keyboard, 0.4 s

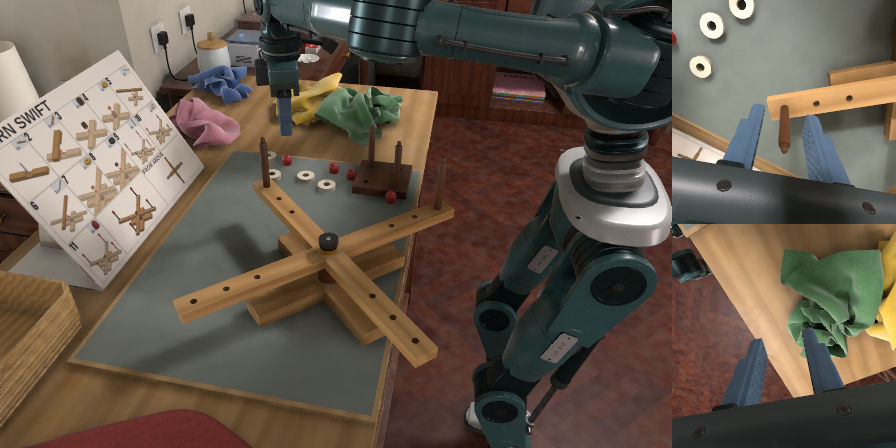R 118 396 1250, 0 100 0, -90 0 44, 34. L -92 434 891, -1 100 0, 15 0 -99, 36. Base. Camera 645, 0 59 80, 100 0 0

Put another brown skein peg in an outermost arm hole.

L> d91 f23 w35 q10
